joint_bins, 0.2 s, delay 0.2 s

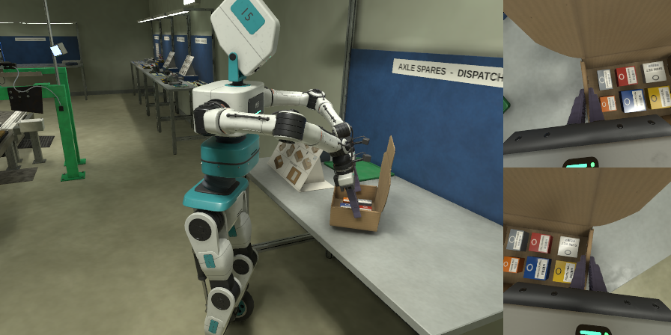R joints 95 21 -116 90 74 -59 75, 560 -86 82, 34 1 -94, 3 -100 0, 8. L joints 87 36 -104 97 66 -67 71, 551 164 82, 34 1 -94, 3 -100 0, 8. Torso joints 402. Base. Camera 559 -1372 700, -28 90 -34, 95 30 0

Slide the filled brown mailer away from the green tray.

128 128 128 128 128 128 128 0 128 128 128 128 128 128 128 0 128 125 128 118
